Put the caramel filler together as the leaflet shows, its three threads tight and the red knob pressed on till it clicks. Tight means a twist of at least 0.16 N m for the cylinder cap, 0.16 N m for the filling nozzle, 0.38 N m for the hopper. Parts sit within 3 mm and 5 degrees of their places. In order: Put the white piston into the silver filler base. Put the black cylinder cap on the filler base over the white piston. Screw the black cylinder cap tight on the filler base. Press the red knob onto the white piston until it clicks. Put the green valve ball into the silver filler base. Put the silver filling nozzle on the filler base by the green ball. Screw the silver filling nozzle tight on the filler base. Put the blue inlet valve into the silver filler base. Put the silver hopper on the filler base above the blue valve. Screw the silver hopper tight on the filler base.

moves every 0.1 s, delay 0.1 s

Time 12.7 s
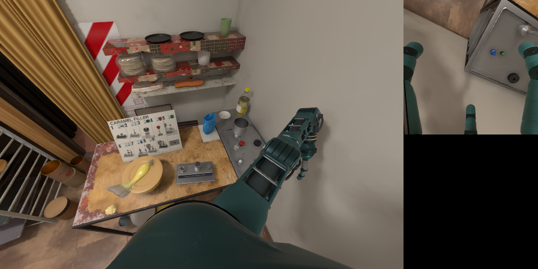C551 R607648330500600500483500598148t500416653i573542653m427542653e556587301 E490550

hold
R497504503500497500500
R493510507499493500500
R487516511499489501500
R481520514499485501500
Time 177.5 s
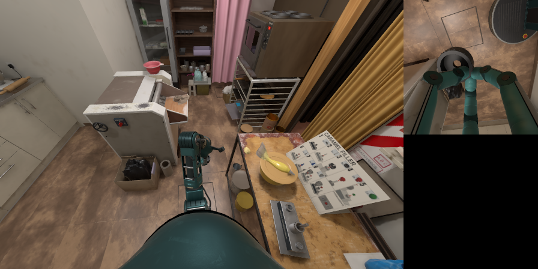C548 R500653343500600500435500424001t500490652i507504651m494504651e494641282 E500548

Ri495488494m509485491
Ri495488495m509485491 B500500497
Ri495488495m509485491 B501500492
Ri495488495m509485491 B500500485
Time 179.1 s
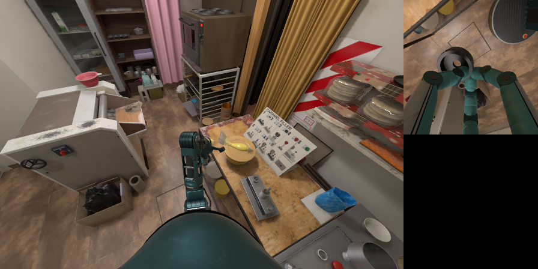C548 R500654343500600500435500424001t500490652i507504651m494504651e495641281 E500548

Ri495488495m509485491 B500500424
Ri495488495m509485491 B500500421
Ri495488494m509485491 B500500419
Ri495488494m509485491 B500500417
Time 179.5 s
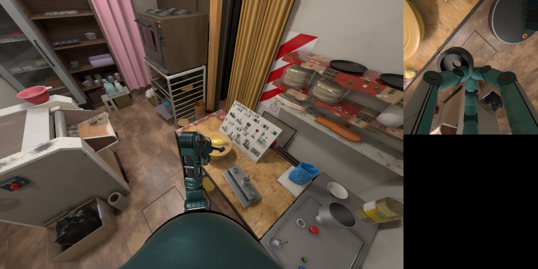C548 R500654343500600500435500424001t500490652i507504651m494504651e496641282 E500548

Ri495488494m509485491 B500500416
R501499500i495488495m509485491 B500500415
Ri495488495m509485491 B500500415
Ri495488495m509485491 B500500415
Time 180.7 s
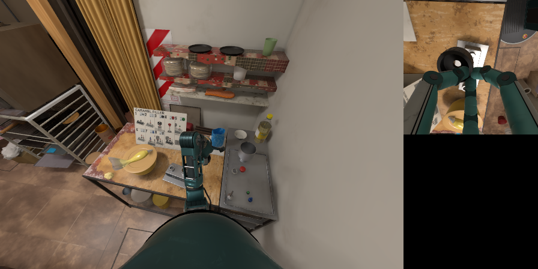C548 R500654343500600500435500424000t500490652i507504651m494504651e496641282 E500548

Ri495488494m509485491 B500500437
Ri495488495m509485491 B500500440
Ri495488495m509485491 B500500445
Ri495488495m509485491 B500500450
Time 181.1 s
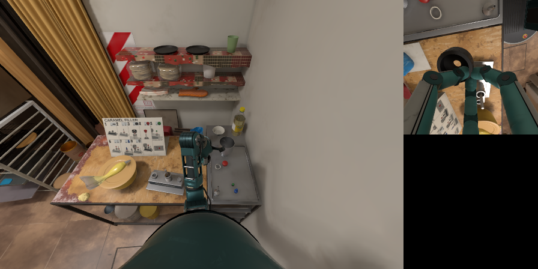C548 R500654343500600500435500424000t500490652i507504651m494504651e496641282 E500548

Ri495488495m509485491 B500500456
Ri495488495m509485491 B500500461
R499500499i495488494m509485491 B500500466
Ri495488494m509485491 B500500472
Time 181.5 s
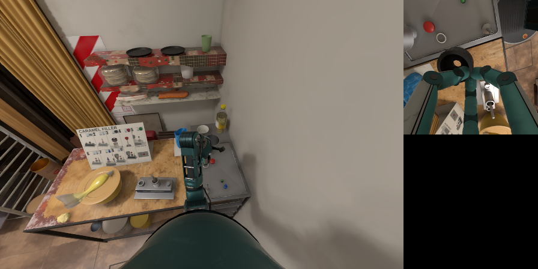C548 R500654343500600500435500424000t500490652i507504651m494504651e494641282 E500548

Ri495488494m509485491 B500500478
Ri495488495m509485491 B500500484
R499500500i495488495m509485491 B500500490
Ri495488495m509485491
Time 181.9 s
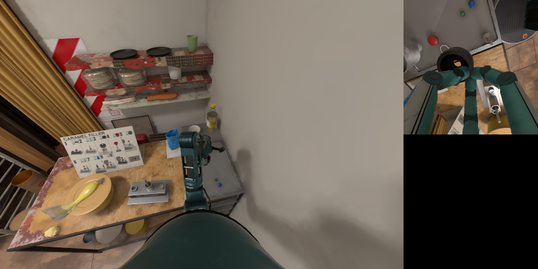C548 R500654342500600500435500424000t500490652i507504651m494504651e494641282 E500548

Ri495488495m509485491
Ri495488494m509485491
Ri495488494m509485491
Ri495488494m509485491
Ri495488495m509485491
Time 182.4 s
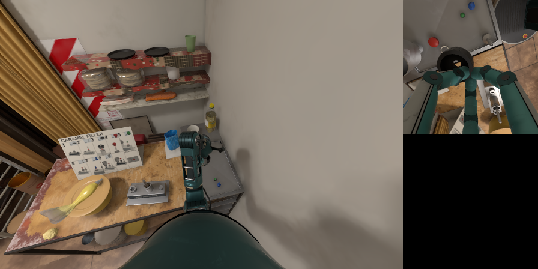C548 R500654342500600500435500424000t500490652i507504651m494504651e494641281 E500548

Ri495488495m509485491
Ri495488495m509485491
Ri495488495m509485491
Ri495488494m509485491
R500501501500501500500i495488494m509485491
R497505506498505500500i495488494m509485491
R494509511496509500500i495488495m509485491
R491513516494513500500i495488495m509485491
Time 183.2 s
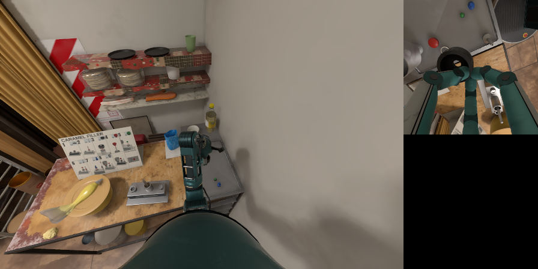C548 R499656345500600497430498429000t500490652i507504651m494504651e493640284 E500548

R489516520492515501500i495488495m509485491
R487518520492517501500i495488495m509485491
R486518519492517502500i495488494m509485491
R484517518493517502500i495488494m509485491
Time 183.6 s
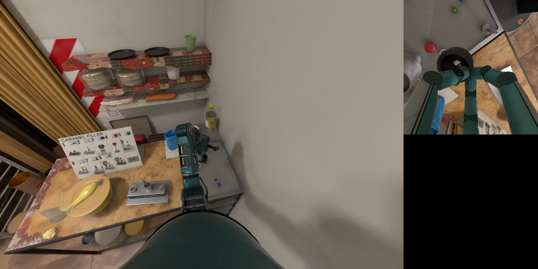C548 R494663352497599486416490446000t500490652i507504651m494504651e491633294 E500548

R483516517493517503500i495488494m509485491
R482514514493517504500i495488495m509485491
R482513512494517504500i495488495m509485491
R481512511495517504500i495488495m509485491
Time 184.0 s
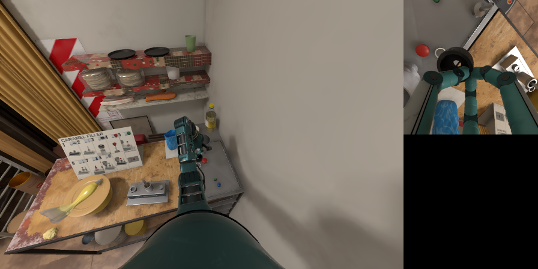C548 R486669359487596477406481471000t500490652i507504651m494504651e488624305 E500548

R481510509495517505500i495488495m509485491
R480507506496517506500i495488494m509485491
R479506504496517506500i495488494m509485491
R477505502496517506500i495488494m509485491
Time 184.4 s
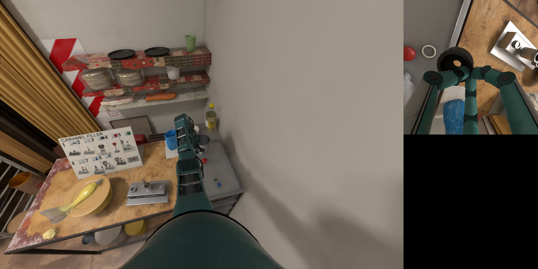C548 R477674362474593475404472498000t500490652i507504651m494504651e487614312 E500548

R476504502496517506500i495488495m509485491
R476503501497517506500i495488495m509485491
R476501501497518507500i495488495m509485491
R475501500496518507500i495488494m509485491
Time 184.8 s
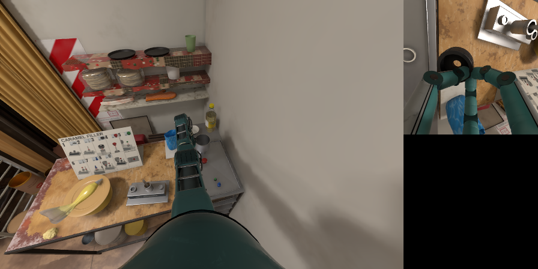C548 R465675363457588479411463528000t500490652i507504651m494504651e486609315 E500548

R474500500496517507500i495488494m509485491
R473501500497517507500i495488494m509485491
R474501499497517507500i495488495m509485491
R474502499496516508500i495488495m509485491
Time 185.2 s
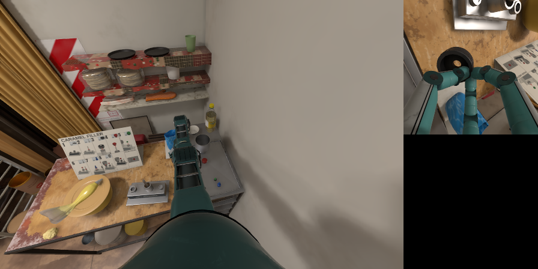C548 R454675363445583487424457549000t500490652i507504651m494504651e485609315 E500548

R474504498496516508500i495488495m509485491
R475504497497517508500i495488495m509485491
R477504495498517509500i495488494m509485491
R480506493498516509500i495488494m509485491
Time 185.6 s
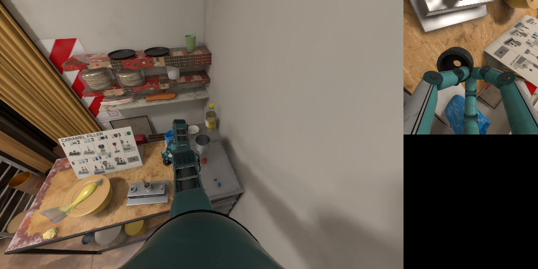C548 R442677363434575498444453568000t500490652i507504651m494504651e484615310 E500548

R482510490498516509500i495488494m509485491
R485512488498516510500i495488495m509485491
R489513487499516510500i495488495m509485491
R494513487500517510500i495488495m509485491
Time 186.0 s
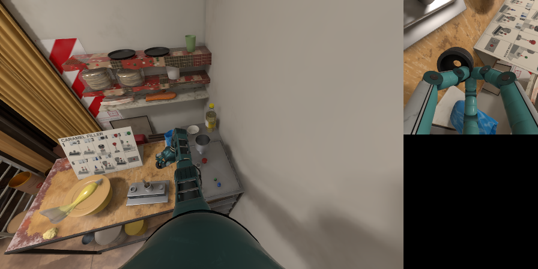C548 R434682358425565516472448581000t500490652i507504651m494504651e487629299 E500548

R497514486500517510500i495488494m509485491
R502514486501516509500i495488494m509485491
R507513486502516509500i495488494m509485491
R513511486503516509500i495488495m509485491
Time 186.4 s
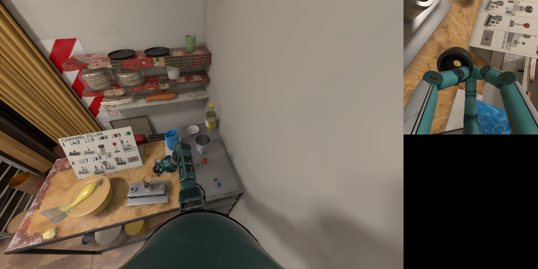C548 R435687353424554536501445584000t500490652i507504650m494504651e491641282 E500548

R517509486503516509500i495488495m509485491
R520507487504517508500i495488495m509485491
R522506488504517508500i495488494m509485491
R522505489505516508500i495488494m509485491
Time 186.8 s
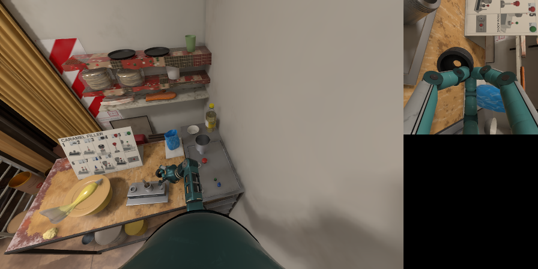C548 R442690348429544555525443578000t500490652i507504651m494504651e497648263 E500548

R523505490506516507500i495488494m509485491
R523505492506517506500i495488495m509485491
R523505495506517507500i495488495m509485491
R522506496507516506500i495488495m509485491
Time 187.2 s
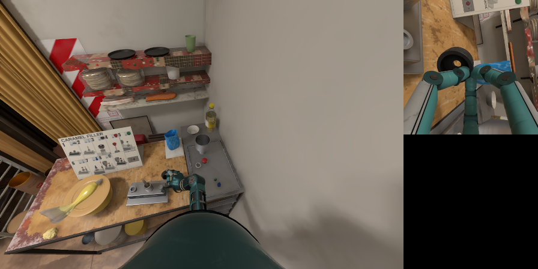C548 R452692345441532574549441564000t500490652i507504650m494504651e499651247 E500548

R521508496507516506500i495488494m509485491
R520512496507516505500i495488494m509485491
R518517496507515504500i495488494m509485491
R512528497505511503500i495488495m509485491
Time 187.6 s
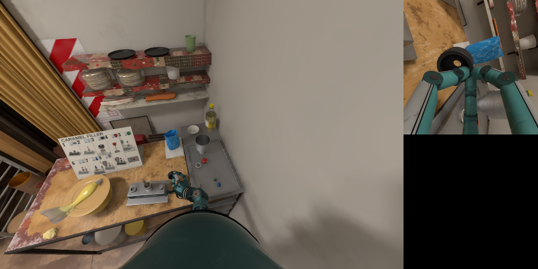C548 R462696344459519589567440544000t500490652i507504650m494504651e499650238 E500548

R506535499502506501500i495488495m509485491
R502524501501502500500i495488495m509485491
Ri495488495m509485492
Ri495488495m509485492
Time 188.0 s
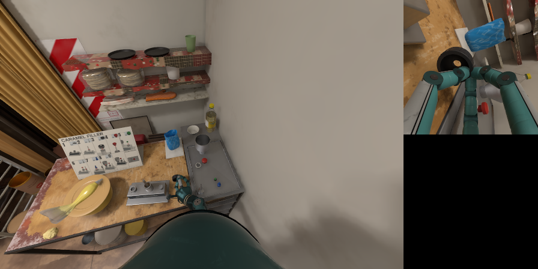C548 R465707343466514593572440536000t500490652i507504650m494504651e499651241 E500548

R500499499i495488494m509485491
Ri495488495m509485491
Ri495488495m509485491
Ri495488495m509485491
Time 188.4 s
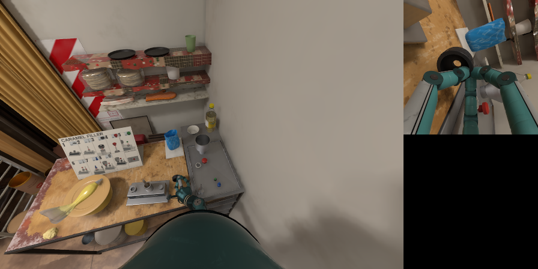C548 R465706343466514593571440536000t500490652i507504651m494504651e499651242 E500548

R499500500i495488494m509485491
Ri495488494m509485491
Ri495488494m509485491
Ri495488495m509485491
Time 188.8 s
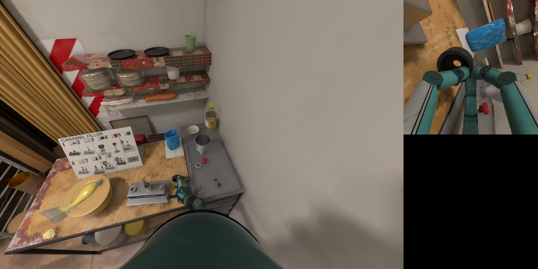C548 R465707343466514593571440536000t500490652i507504650m494504651e499651241 E500548

Ri495488495m509485491
R500504504500501500500i495488495m509485491
R500510510501502500500i495488494m509485491
R500514512i495488494m509485491
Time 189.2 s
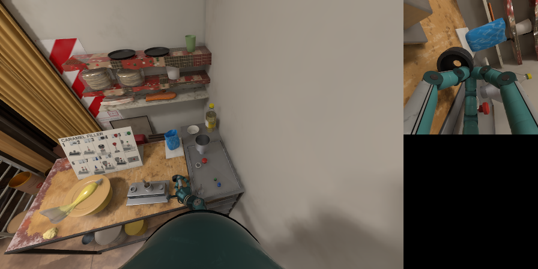C548 R465708345467514593572440535000t500490652i507504651m494504651e499651244 E500548

R500514508i495488494m509485491
R500510503500501500500i495488495m509485491
R500505500i495488495m509485491
Rt500510494i497494497m505493496
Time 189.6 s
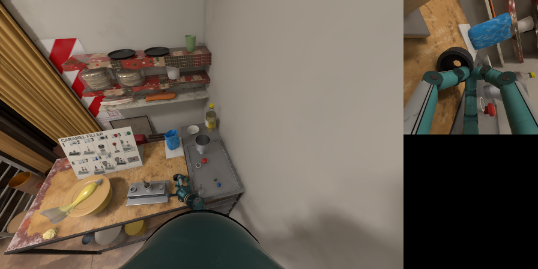C548 R465713347468513594572439533000t500490652i507504651m494504651e499650250 E500548

Rt500499500i499500500m501500500
Ri501500500m499500500
Rt500499500i502501500m499501500
Rt500499500i502501500m498501500
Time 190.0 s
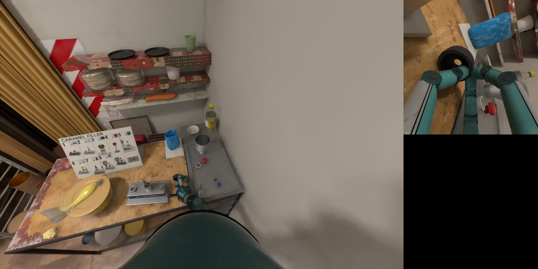C548 R465713347468513594572440533003t500488652i508505651m493504652e499650250 E500548

Rt500498500i503501500m497501500
Rt500498499
Ri502501500
Rm498501500
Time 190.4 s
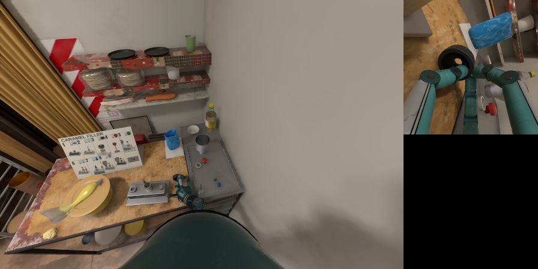C548 R465713347468513594572440533009t500485652i511506651m490506652e499650250 E500548

Rt500499500i501501501m497502500
Rt500499501i502501502m497502501
hold
R500499498
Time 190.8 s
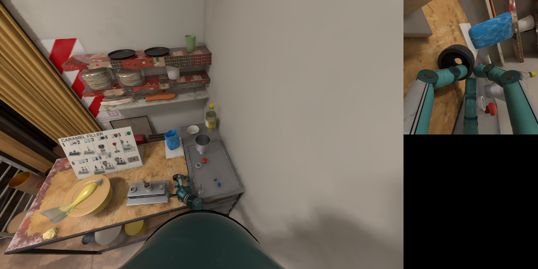C548 R465713347468513594572439533013t500484652i513507652m487507652e499650250 E500548

R501498495i501500500
R503497492
R504497491
R503498491
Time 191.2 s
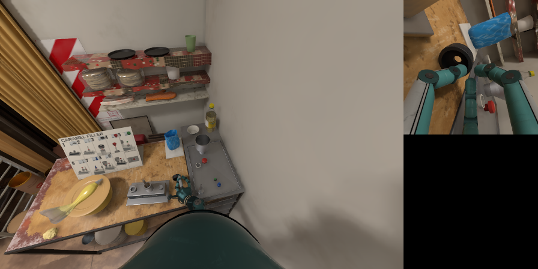C548 R466712344468513594572439533014t500484653i513508652m487508652e499651246 E500548

R502498491
R502498494
hold
hold
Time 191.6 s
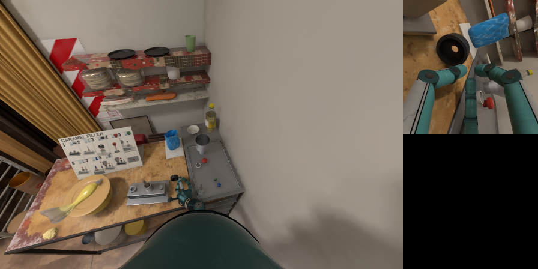C548 R466711342468514594572440533014t500484653i513508652m487508652e499651243 E500548

hold
hold
hold
hold
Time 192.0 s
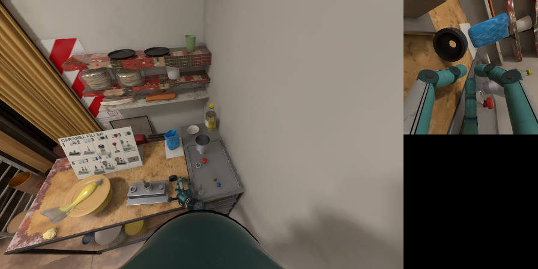C548 R466711342468513594572439533014t500484653i513508652m487508652e499651243 E500548

hold
hold
hold
hold
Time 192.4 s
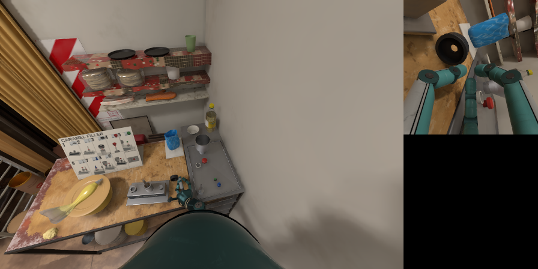C548 R466711342468513594572439533014t500484653i513508652m487508652e499651243 E500548

hold
hold
hold
R499489500
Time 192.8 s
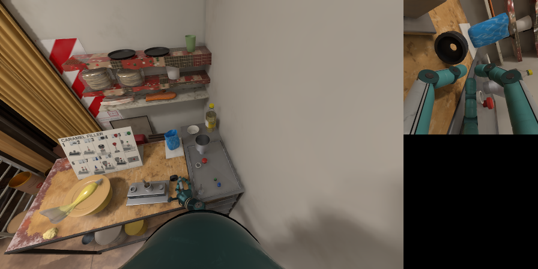C548 R466711342468513594572439533014t500484653i513508652m487508652e499651243 E500548

R499478499500499500500
R500468497498494499500
R502463495495489496500
R503466492493487494500
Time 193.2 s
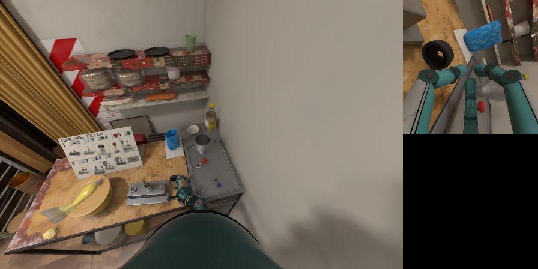C548 R466699340460518590567439542014t500484653i513508652m487508652e499650236 E500548

R503472490493485493500
R502476488493484493500
R500478486494484492500t500498500i502501500m497502500
R497481483495484492500t500492500i507504500m492504500
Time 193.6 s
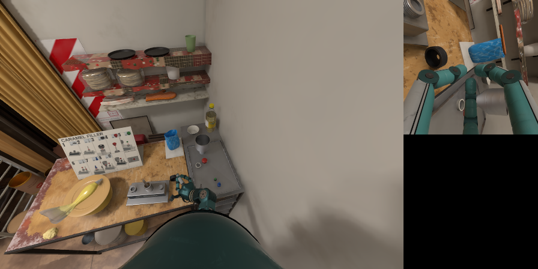C548 R467688334444532577549438562015t500484653i514508652m486508652e498650236 E500548

R495484481495483491500t500487500i512507500m488507500
R492488481496483491500t500483500i515509500m485508500
R490494481497483491500t500483500i516509500m484509500
R488502482497483491500t500487500i512507500m488507500
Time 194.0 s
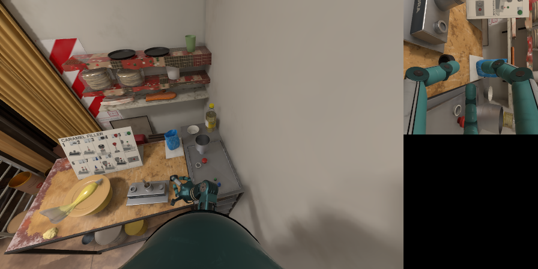C548 R464683325433545559523437574050t500466653i529516652m472516652e499651239 E500548

R486508485498484491500
R485513491499484490500
R485516496500483490500
R487518502500483490500
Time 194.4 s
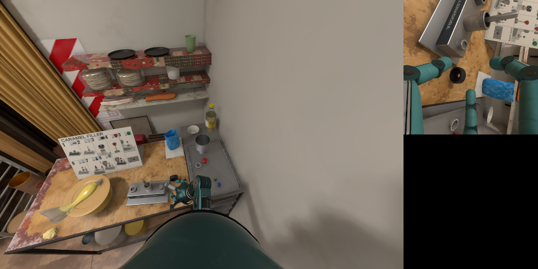C548 R456690321428558539491437577066t500459653i536521652m464521652e499651245 E500548

R488519508501484491500
R488517514501484491500
R488515518501484490500
R487511520501484490500
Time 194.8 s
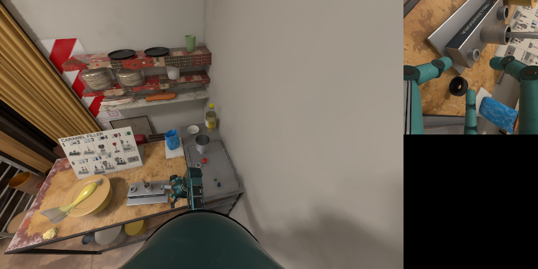C548 R452697325429566524467439572066t500459653i536521652m464521652e497649259 E500548

R486508520501484490500
R487505520501484489500
R488502520501484489500
R490500521502485489500
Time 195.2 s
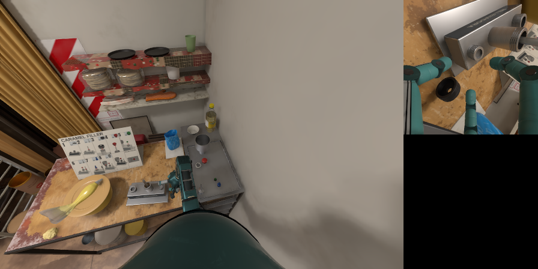C548 R446700335438578506439446558066t500459653i536521652m464521652e490644276 E500548

R492498521502485489500
R496495520502485488500
R500492518502486488500
R504491516503486488500
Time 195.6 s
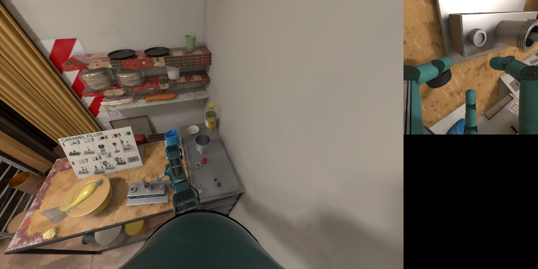C548 R445698343452587496419457540066t500459653i536521652m464521652e483635289 E500548

R506491514503486488500
R509492510504486488500
R511494506505486489500
R513497502506486489500
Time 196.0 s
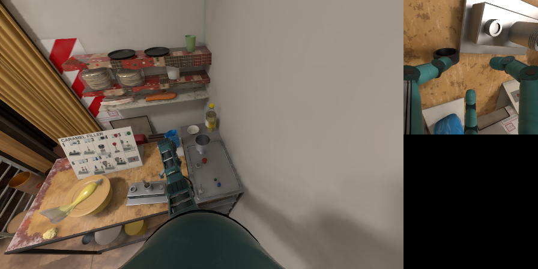C548 R449695347467594493408469522066t500459653i536521652m464521652e478631293 E500548

R513501497506486489500
R515508493507486489500
R515513491507487490500
R510520494505492494500
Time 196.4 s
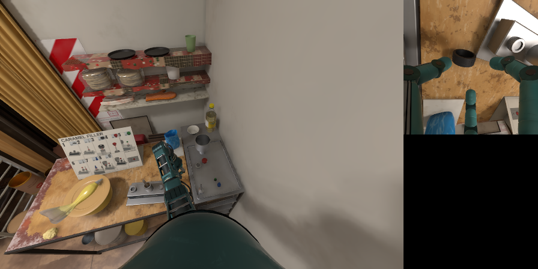C548 R456698345483599497401483499066t500459653i536521652m464521652e478636287 E500548

R504523497503496497500
R501515499
R501505500
hold
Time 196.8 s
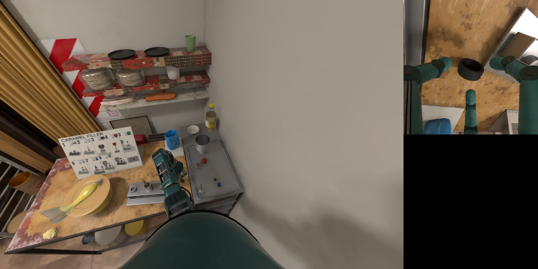C548 R457704344486599499401486495066t500459653i536521652m464521652e478637285 E500548

R500500500
hold
R500501500
R500508501
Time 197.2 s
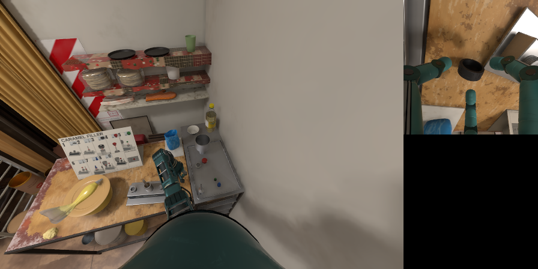C548 R457704344486599499401486495066t500459653i536521652m464521652e478637285 E500548

R500516501
R500517499
R500512496
R501505492
